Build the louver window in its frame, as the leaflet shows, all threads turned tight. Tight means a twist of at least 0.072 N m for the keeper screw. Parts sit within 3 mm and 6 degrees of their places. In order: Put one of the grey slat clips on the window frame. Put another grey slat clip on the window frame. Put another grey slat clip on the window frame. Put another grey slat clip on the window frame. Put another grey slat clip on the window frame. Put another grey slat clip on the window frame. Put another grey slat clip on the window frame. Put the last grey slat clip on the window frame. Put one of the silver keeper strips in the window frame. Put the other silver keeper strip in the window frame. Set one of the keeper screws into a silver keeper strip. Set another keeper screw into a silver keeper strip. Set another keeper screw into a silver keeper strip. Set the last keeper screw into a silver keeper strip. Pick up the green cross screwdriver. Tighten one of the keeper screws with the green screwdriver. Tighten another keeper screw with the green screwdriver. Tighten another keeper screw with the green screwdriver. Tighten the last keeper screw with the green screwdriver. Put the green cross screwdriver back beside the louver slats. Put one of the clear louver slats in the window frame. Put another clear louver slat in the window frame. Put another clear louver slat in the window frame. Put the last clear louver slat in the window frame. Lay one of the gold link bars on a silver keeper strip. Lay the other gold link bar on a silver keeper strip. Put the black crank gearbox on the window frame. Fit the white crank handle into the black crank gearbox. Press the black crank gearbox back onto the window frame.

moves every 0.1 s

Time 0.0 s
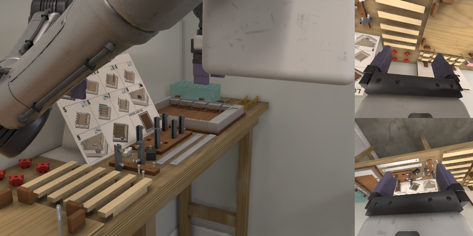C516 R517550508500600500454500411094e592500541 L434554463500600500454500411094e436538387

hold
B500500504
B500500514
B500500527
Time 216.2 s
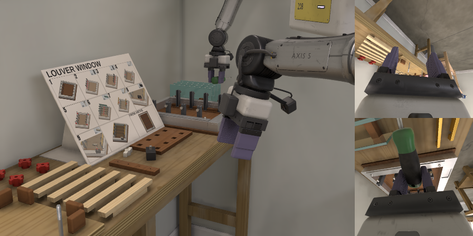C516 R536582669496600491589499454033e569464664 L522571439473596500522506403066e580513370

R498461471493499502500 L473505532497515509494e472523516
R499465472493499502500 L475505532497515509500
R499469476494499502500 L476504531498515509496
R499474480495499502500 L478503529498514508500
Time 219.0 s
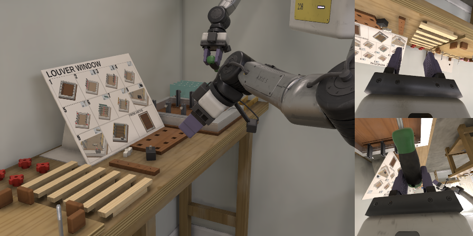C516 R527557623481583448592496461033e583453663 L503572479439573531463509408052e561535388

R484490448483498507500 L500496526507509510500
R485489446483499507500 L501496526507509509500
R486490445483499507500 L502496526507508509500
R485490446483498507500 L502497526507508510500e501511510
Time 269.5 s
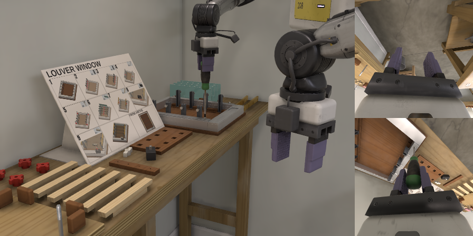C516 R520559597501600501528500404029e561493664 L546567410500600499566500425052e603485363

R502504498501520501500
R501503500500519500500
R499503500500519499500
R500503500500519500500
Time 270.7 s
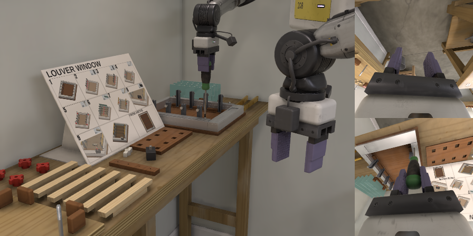C516 R521559596500600500448500415029e562493664 L546567410500600499566500425052e603485363

R499503500500519499500
R501503500500519500500
R501503500500519500500
R501504500500520500500
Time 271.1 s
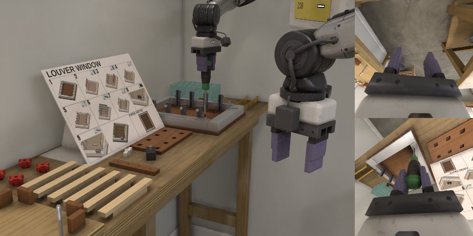C516 R520559597500600500429500430029e562493664 L546567410500600499566500425052e603485363

R501504500500520500500
R501503500500519500500
R501503500500519500500
R499503500500519499500
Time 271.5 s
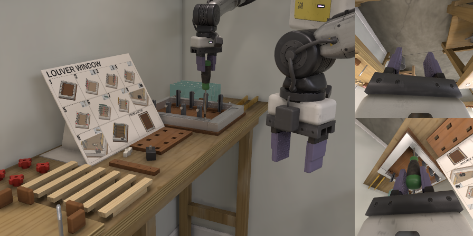C516 R520559597500600500410500456029e562493664 L546567410500600499566500425052e603485363

R501503500500519500500
R500501498501514500500
R500499500500505500500
R499498500500498499500
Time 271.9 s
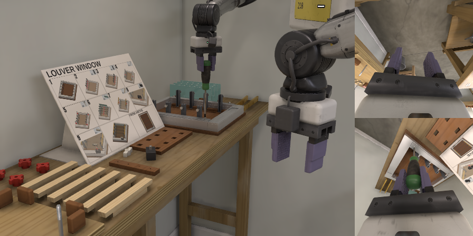C516 R520559596501600500405501469029e561493664 L546567410500600499566500425052e603485363

R500498500500496500500
R500499499500497500500
R500499499500498500500
R500498500
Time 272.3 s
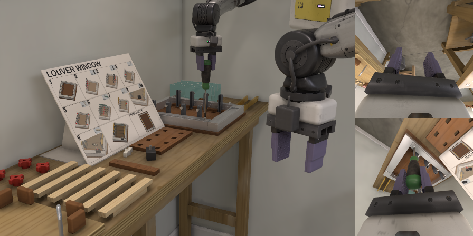C516 R520558596501600500406501465029e561493664 L546567410500600499566500425052e603485363

R500497500
hold
hold
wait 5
R500500501499490500500
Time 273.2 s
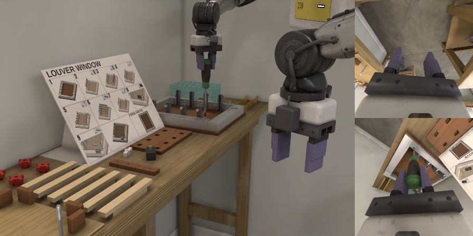C516 R520558596501600500406501465029e561493664 L546567410500600499566500425052e603485363

R500500501499473500500
R500499501500461500500
R500499501500458500500
R500500500500457500500
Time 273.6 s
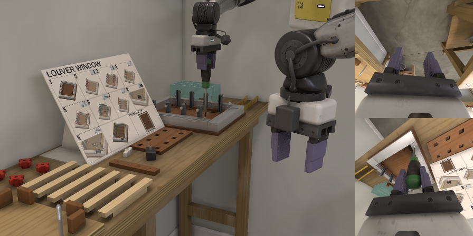C516 R520558596501600500434500425029e562492664 L546567410500600499566500425052e603485363

R500500500500457500500
R500500500500457500500
R500500500500457500500
R500500500500457500500
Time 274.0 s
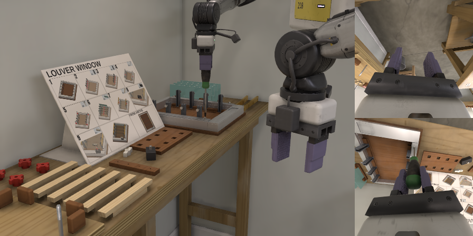C516 R520558597501600500484500401029e562493664 L546567410500600499566500425052e603485363

R500500500500457500500
R500500500500457500500
R500499500500456500500
R500499499500457500500
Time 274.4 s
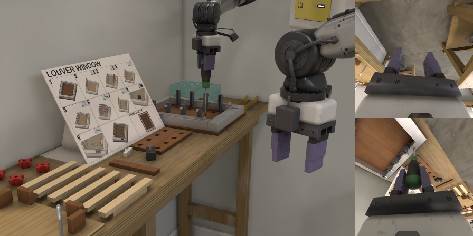C516 R520558597500600501554500416029e562493664 L546567410500600499566500425052e603485363

R499500499500457500500
R499500499500457500500
R500500500500456500500
R500500500500456500500
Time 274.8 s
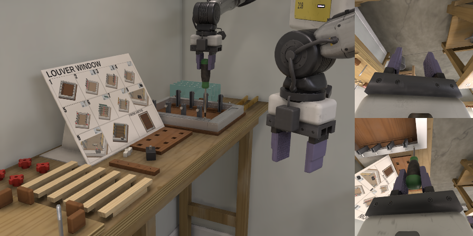C516 R520558596500600501593500464029e562493664 L546567410500600499566500425052e603485363

R500500500500457500500
R500500500500457500500
R500499500500457500500
R500499500500466500500
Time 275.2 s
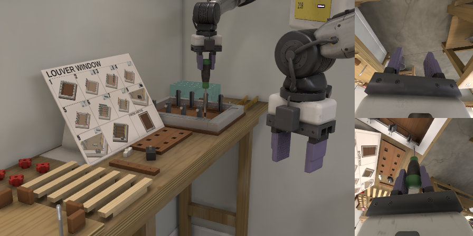C516 R520558596500600500596500527029e562493664 L546567410500600499566500425052e603485363

R500500500500483500500
R500500500
hold
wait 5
R499500500
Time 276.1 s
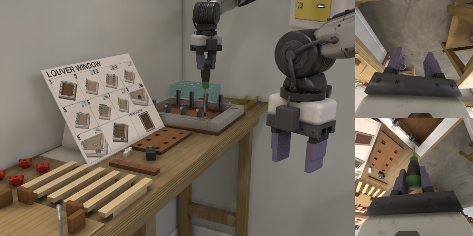C516 R520558596500600500591500541029e562493664 L546567410500600499566500425052e603485363

hold
hold
R500500501
hold
hold
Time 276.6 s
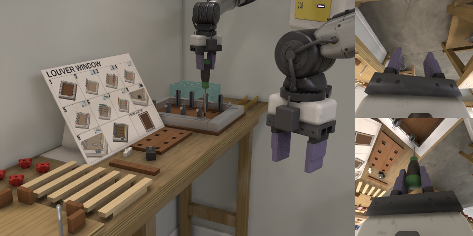C516 R520558596500600500591500541029e562493664 L546567410500600499566500425052e603485363

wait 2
R500501500
R500502500
R500502500
R500502500
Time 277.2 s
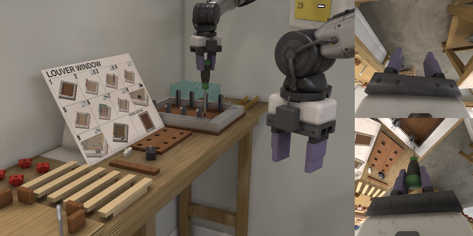C516 R520559596500600500591500541029e562493664 L546567410500600499566500425052e603485363

R500502500
R500502500
R500502500
hold
hold
